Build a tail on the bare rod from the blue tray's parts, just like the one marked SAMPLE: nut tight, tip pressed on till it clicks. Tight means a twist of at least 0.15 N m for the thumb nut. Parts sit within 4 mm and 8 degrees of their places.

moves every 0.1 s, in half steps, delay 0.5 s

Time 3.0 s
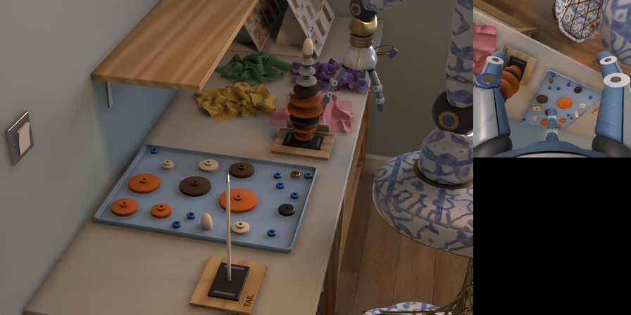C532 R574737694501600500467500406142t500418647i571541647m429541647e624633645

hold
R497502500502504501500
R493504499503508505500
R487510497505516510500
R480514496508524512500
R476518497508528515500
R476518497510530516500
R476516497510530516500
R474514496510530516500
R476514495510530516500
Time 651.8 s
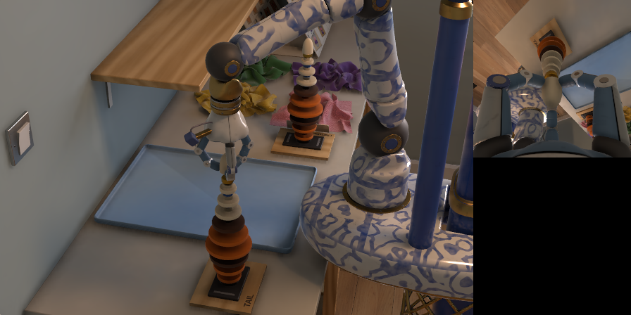C532 R489719580499600499482500598025t500479631i517510631m482510632e561633611

R500504500
R500506500
hold
R502504501
R500500500
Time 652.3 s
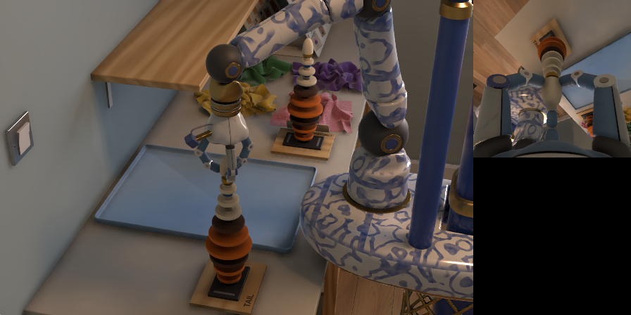C532 R489720579499600499481500598025t500479631i517510631m483510632e561633611

hold
hold
hold
hold
Rt500507496i489494493m511494493
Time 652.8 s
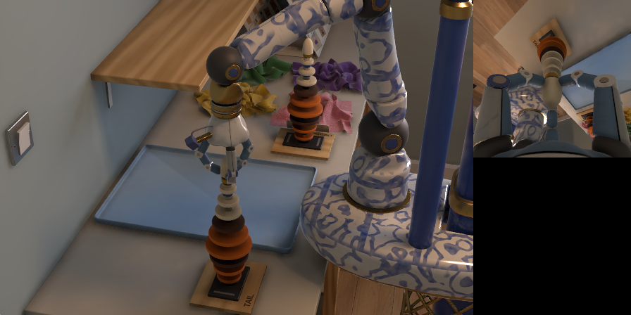C532 R489721579499600500482500598024t500479631i517510631m483510631e561633611

R498500499t500512493i483491488m517490488
R498502499i483490487m518490487
R498504499
R498504499
R498504499m517490488
Rt500512493
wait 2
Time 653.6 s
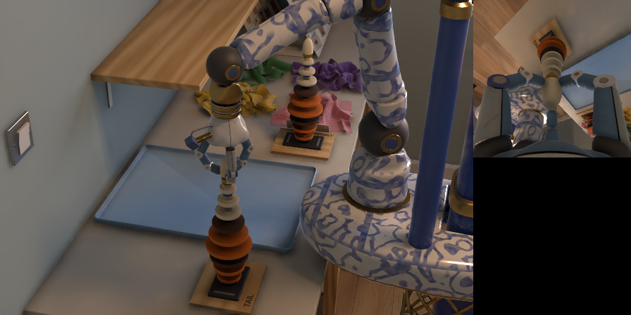C532 R489721579499600499482500598024t500480631i517510631m483510631e561633611

R498504499
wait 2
Rt500514491i481489485m519489486
Rt500517489i478487482m522488483
R499504502m522487483
R499506502i478487481
Rm522487483
R500506500
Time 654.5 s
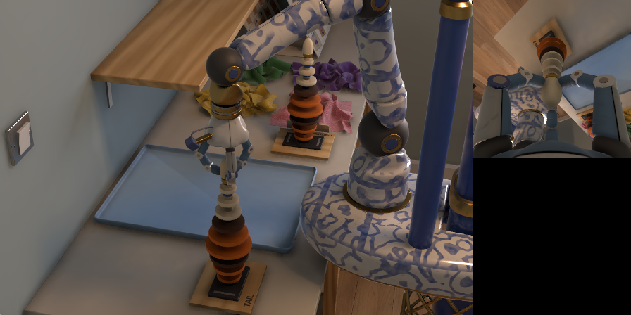C532 R489721579499600499482500598024t500480631i517510631m483510630e561633611

R500506500
R500508500
hold
R499508502
R499510502
hold
R500510500
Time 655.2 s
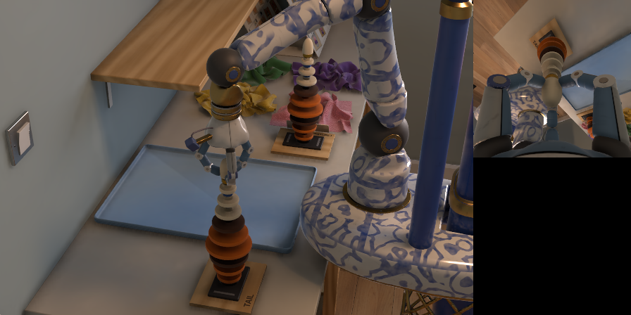C532 R489722579499600499482500598023t500480631i517510631m483510630e561633611

hold
R498508499
R498510499
hold
R500510500
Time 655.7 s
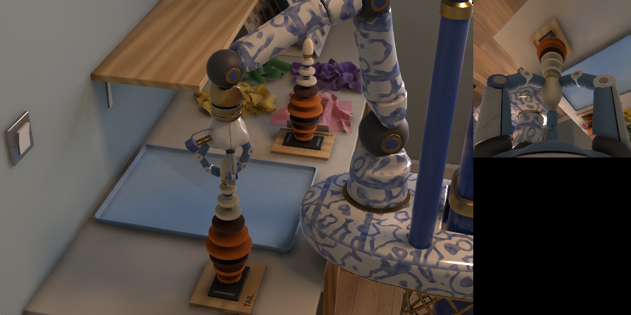C532 R489722579499600499481500598023t500480631i517510631m483509629e560633611

R500510500
R500512500
hold
R498514499
hold
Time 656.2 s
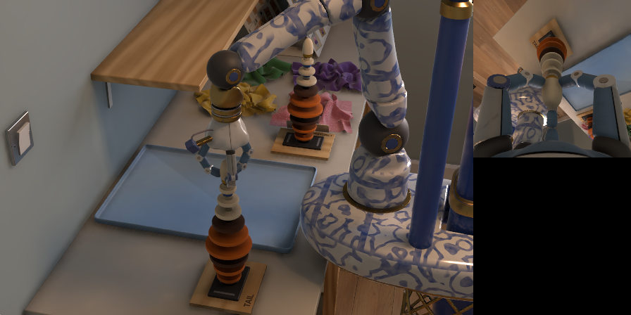C532 R489723579499600499482500598023t500480631i517510631m483510629e560634611

R500516500
hold
R500516500
R500518500
hold
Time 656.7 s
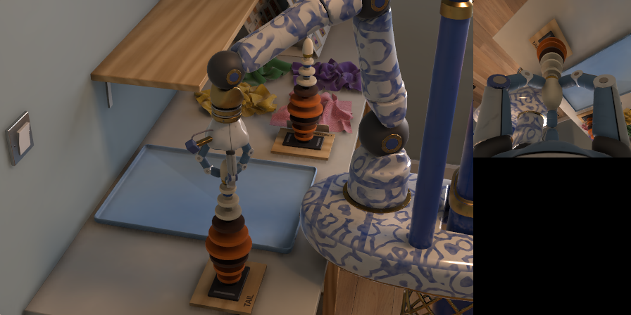C532 R489723579498600499482500598023t500480630i517510630m483510629e560633611

R500520500
hold
R497520500i479488484m522487484
hold
R499520502
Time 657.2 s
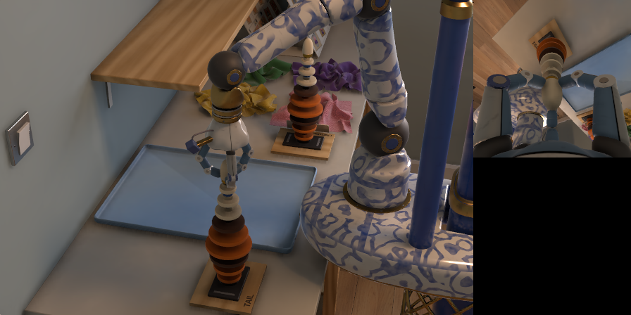C532 R489723579498600499482500598023t500480630i517510630m483510629e560633611

hold
hold
R497500500500500500500
hold
hold
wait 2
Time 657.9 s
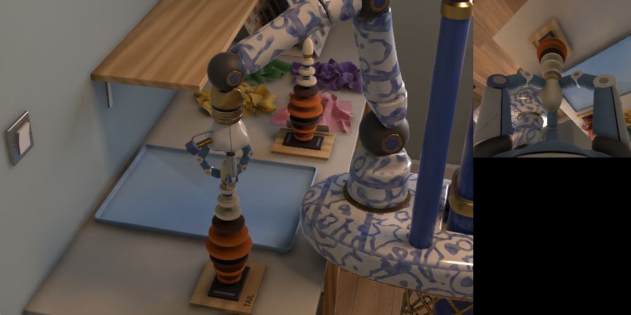C532 R489724579498600499481501598022t500481629i516510629m483510628e560634611

hold
R497502500
R497498500
R497496500
R498494499
R498494499
hold
R497498500i479487482m523487481
hold
